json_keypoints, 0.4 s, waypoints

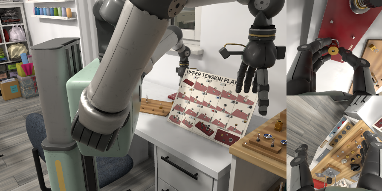R 467 -131 376, 0 0 -100, 0 100 0, 126, tips 0 -75 145, 23 74 147, 0 74 147, -23 74 147. L 319 809 72, 0 0 -100, -41 -91 0, 21, tips 0 18 145, 23 -15 146, 0 -20 147, -23 -14 146. Base. Camera 260 -788 629, -12 93 -35, 99 11 -4
{"right": {"points": [467.2, -130.8, 496.2, 467.0, -204.0, 376.3, 467.1, -57.9, 376.1], "thumb": [0.0, -75.3, 145.1], "index": [23.0, 73.6, 146.7], "middle": [0.0, 73.6, 146.7], "ring": [-23.0, 73.6, 146.7]}, "left": {"points": [319.8, 808.6, 192.0, 311.0, 790.2, 72.0, 327.8, 827.2, 72.0], "thumb": [0.0, 18.2, 145.1], "index": [23.0, -14.8, 145.9], "middle": [0.0, -20.2, 147.1], "ring": [-23.0, -13.9, 146.1]}, "base": [0.0, 0.0, 0.000]}

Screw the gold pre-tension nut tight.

{"right": {"points": [467.0, -130.8, 496.4, 466.9, -204.0, 376.5, 466.9, -57.9, 376.3]}, "left": {"points": [320.0, 808.7, 191.7, 310.0, 790.0, 71.8, 328.9, 827.3, 71.7], "thumb": [0.0, 19.2, 145.2], "index": [23.0, -15.9, 146.0], "middle": [0.0, -20.9, 147.0], "ring": [-23.0, -14.2, 146.1]}}
